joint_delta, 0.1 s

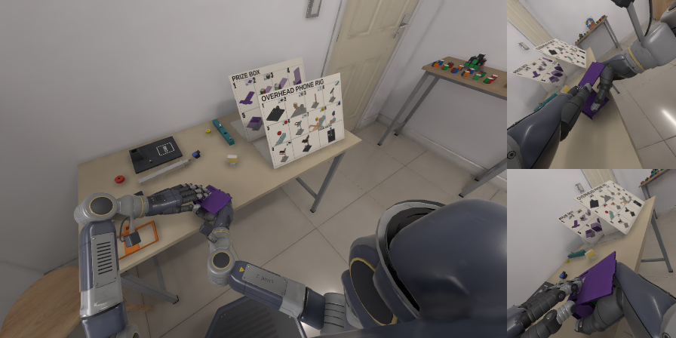R joints 10 -4 -59 93 -77 -61 160, 477 -5 42, 84 44 -31, 46 -89 0, 80, tips 15 -1 125, 24 94 126, 7 95 125, -10 40 66, -21 39 60. L joints 20 22 -21 94 52 -92 -58, 463 83 37, 5 -18 -98, -30 94 -18, 31, tips 55 -104 74, 27 -145 95, 4 -154 101, -18 -145 97, -40 -123 85. Torso joints 505. Base. Camera 105 -28 603, 61 -24 -75, -36 -93 0

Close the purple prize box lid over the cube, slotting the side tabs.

R500491506505494505498501t500500500i500501500m500500500r500500499l500500500 L498502498498495500502497t500500500i499503504m501504504r500501500l500501501 B500500500
